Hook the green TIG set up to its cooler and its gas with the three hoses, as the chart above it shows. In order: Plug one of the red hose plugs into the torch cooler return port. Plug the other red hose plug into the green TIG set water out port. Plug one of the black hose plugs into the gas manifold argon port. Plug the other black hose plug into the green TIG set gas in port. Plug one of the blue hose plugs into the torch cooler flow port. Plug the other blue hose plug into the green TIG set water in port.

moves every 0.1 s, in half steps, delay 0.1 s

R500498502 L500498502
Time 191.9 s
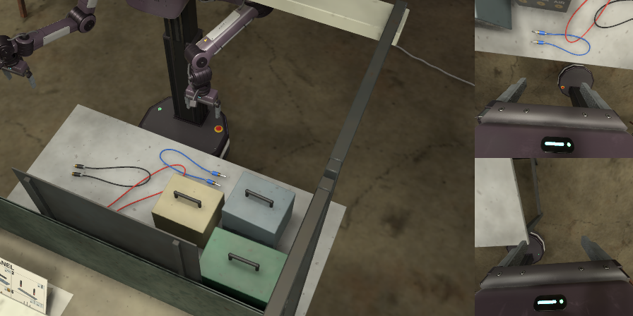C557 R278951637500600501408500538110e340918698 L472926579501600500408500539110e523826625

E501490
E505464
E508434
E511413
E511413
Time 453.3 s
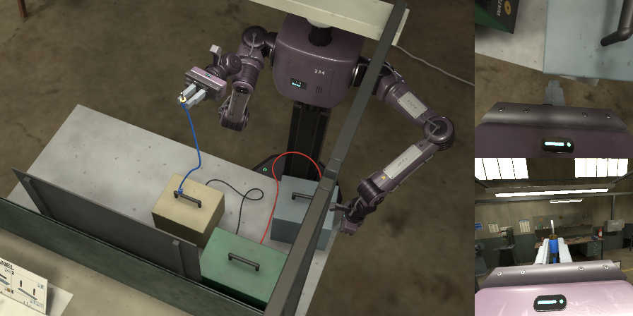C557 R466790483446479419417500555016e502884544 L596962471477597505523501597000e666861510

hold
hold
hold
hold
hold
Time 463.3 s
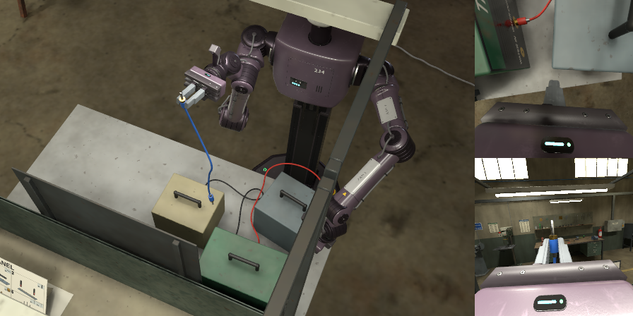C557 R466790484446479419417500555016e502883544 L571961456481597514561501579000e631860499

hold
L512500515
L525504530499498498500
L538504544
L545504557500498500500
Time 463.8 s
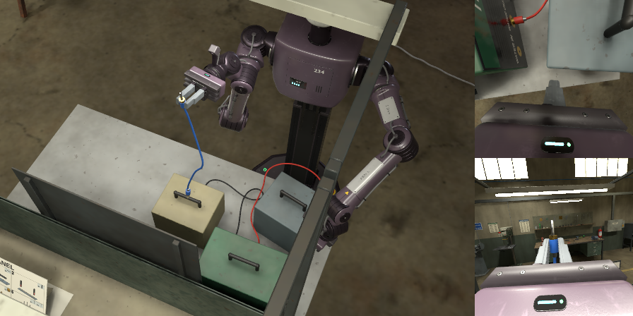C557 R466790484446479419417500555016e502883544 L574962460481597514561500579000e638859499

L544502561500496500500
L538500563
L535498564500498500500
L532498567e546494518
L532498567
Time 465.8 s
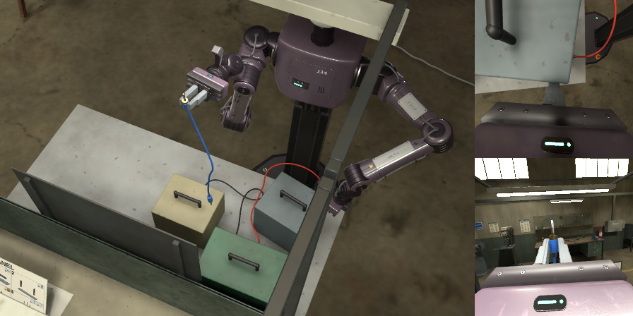C557 R468790482446479418417500555016e502884544 L590963491484598511557500582000e662859508

L457494555505492509500
L455494560505492509500
L454492558506492511500e503504501
L455492553506490511500
L455494549506490511500
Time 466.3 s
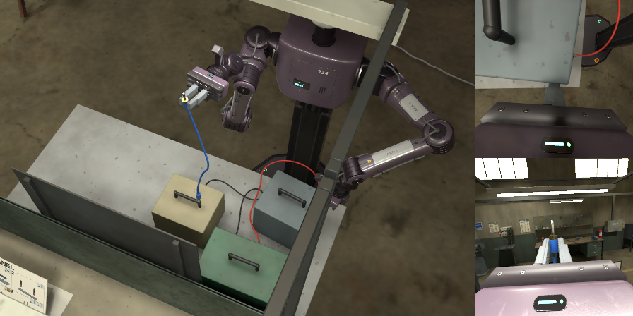C557 R467790484446479419417500555016e501884544 L588963499484598508548500588000e662859508

L455494547506492513500
L454494545505492513500
L452492546505490513500
L449492547506490511500
L449492547504490511500
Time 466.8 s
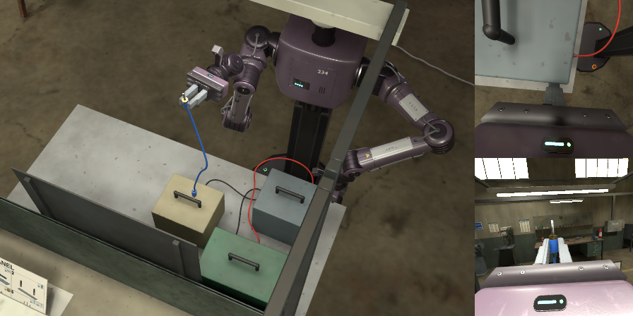C557 R468790483446479419417500555016e502884544 L586963505483598506538501592000e662860507

L448492545505490513500
L448492541505490513500
L448494539505490513500
L448494541505490513500
L447492542504490511500
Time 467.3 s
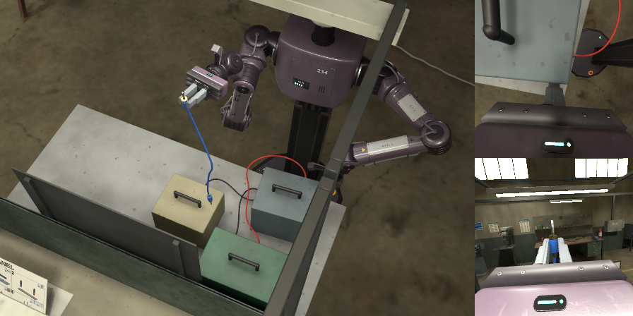C557 R468790484446479419417500555016e502884544 L583963513483598505528500596000e660862506

L443492538502490512500
L443492538503490514500
L441492537503490514500
L442492535502490512500e485502494
L442490535502490512500
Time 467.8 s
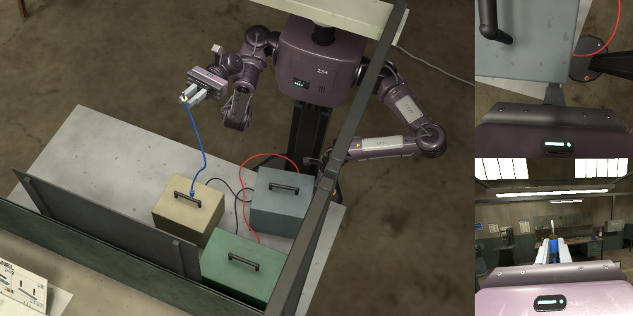C557 R468789484446479419417500555016e502884544 L579963520482598503518501598000e654862504

L443490532503488514500
L441490531503488514500
L440490527501488515500
L437490526501488515500
L437492526500488513500
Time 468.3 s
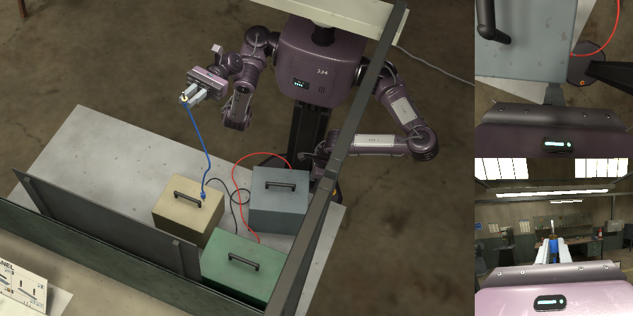C557 R468789484446479419417500555016e502884544 L575963526482598501507501600000e648864501

L437492526500488513500
L436492524501488515500
L439492521501488515500
L454492514
L468492507
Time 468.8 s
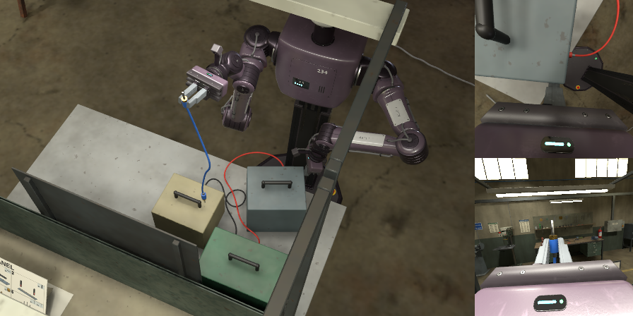C557 R467790484446479419417500555016e502884544 L570963531482598499497501600000e641865500

L480492503
L488494502
L497496503
L508496504
L518498504
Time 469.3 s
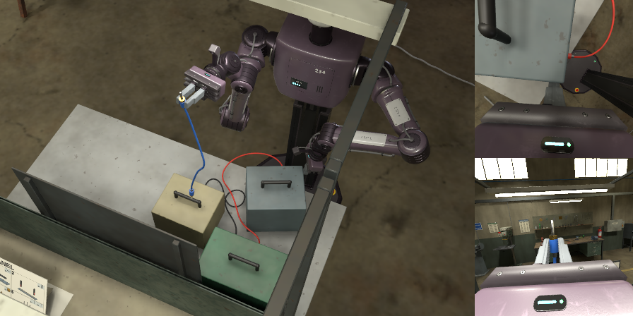C557 R465790484446479419417500556016e501884544 L570962532478598499497501600000e647866501

L525500504
L518500504
hold
hold
hold
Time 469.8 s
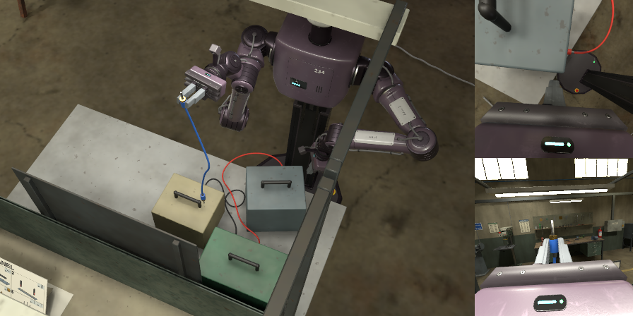C557 R467790484446479419417500555016e502884544 L574962532476597499497500600000e653866503

hold
hold
hold
L501500502
hold
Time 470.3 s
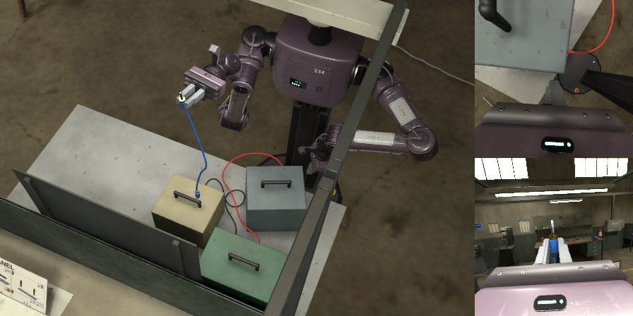C557 R466790484446479419417500555016e502884544 L574962532476597499497500600000e653866503

L498500501
hold
hold
hold
hold
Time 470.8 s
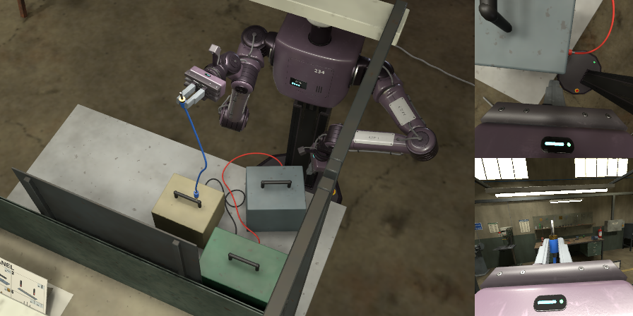C557 R466790484446479419417500555016e502884544 L574963532476597499497500600000e653866503

hold
hold
hold
hold
hold
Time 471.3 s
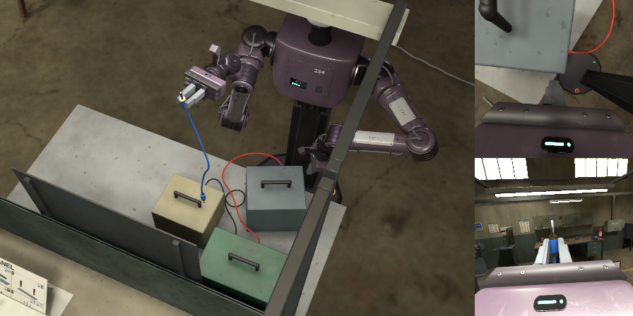C557 R466790484446479419417500555016e502884544 L574963532476597499497500600000e653866503

hold
hold
hold
hold
hold
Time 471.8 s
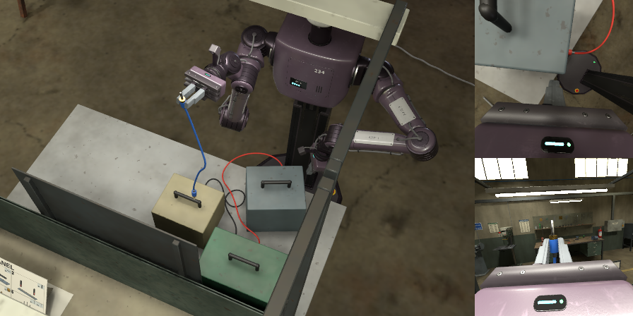C557 R466790484446479419417500555016e502884544 L574963532476597499497500600000e653866503

hold
hold
hold
hold
hold
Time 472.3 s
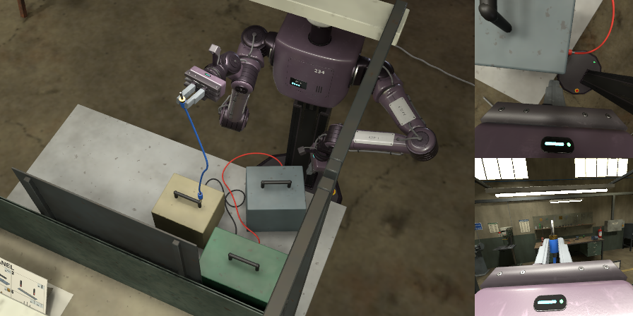C557 R466790484446479419417500555016e502884544 L574963532476597499497500600000e653866503

hold
hold
hold
hold
hold
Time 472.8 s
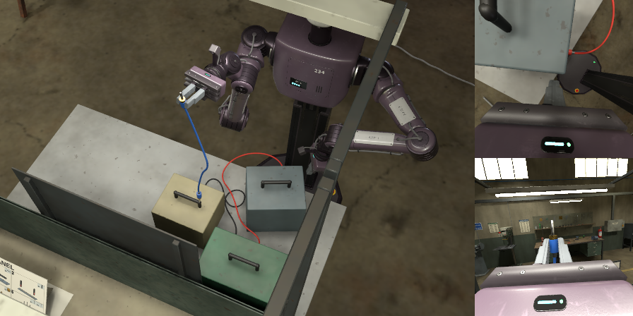C557 R466790484446479419417500555016e502884544 L574963532476597499497500600000e653866503

hold
hold
L504498488e507490502
L507496470
L508492451500502500500
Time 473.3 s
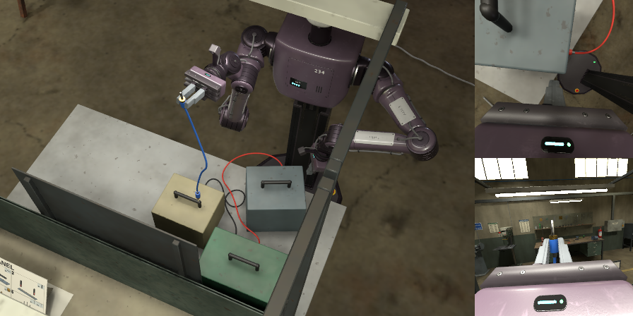C557 R466790484446479419417500555016e502884544 L574963530476597499497501600000e655865504

L509488440
L506492439500502500500
L502498438e508490504
L498500437
L496500438
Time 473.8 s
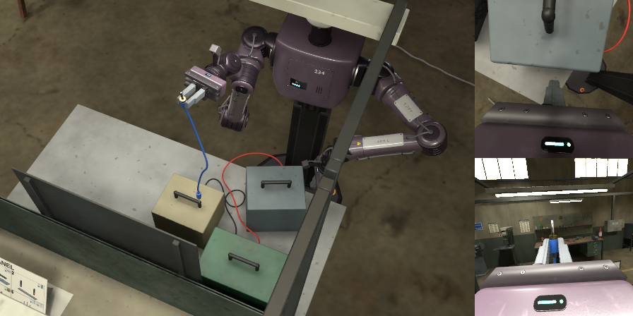C557 R466790484446479419417500555016e502883544 L576961512476597499498500600000e660862507

L494500439
L492498439
L492498452
L493498468
L491498486
